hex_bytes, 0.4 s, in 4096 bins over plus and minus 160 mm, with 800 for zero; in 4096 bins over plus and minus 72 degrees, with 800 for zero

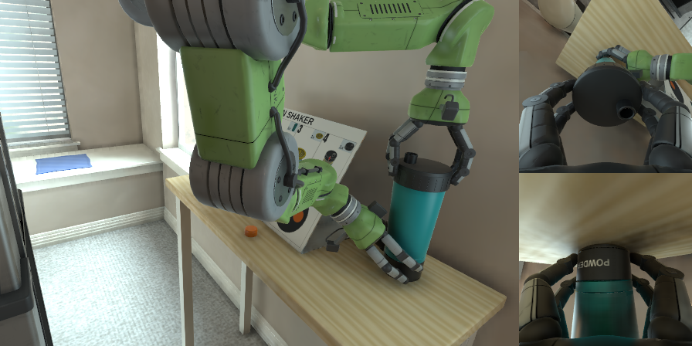R 313 391 585, 79 62 -6, 8 0 100, 69, tips 18 -45 147, 18 40 146, -18 39 146, -18 -43 147. L 315 196 582, 0 100 0, -95 0 30, 86, tips 18 54 147, 18 -48 147, -18 -49 147, -18 53 147. Base. Camera 420, 2 35 94, 100 -5 0

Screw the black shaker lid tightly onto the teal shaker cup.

80080080080080080091480080080080080080080080080080080080081580782C808803BC36F98008008008007FC80C8007EE80280080C800800800800
